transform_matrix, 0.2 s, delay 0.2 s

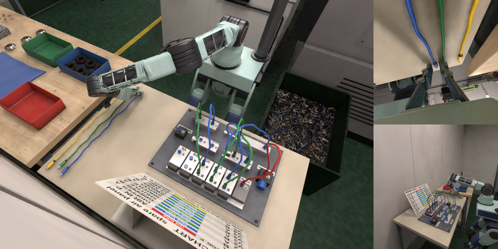R 333 -317 884, -69 0 -72, 0 -100 0, 22. Base. Camera 860 223 1651, -51 -25 -82, -49 87 4
matrix: 0.724 -0.002 -0.690 0.333 -0.003 -1.000 0.000 -0.317 -0.690 0.002 -0.724 0.884; gripper: 0.022
base: 0.000 0.000 0.000

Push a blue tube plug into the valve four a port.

matrix: 0.725 -0.001 -0.689 0.333 -0.003 -1.000 -0.002 -0.317 -0.689 0.003 -0.725 0.884; gripper: 0.000
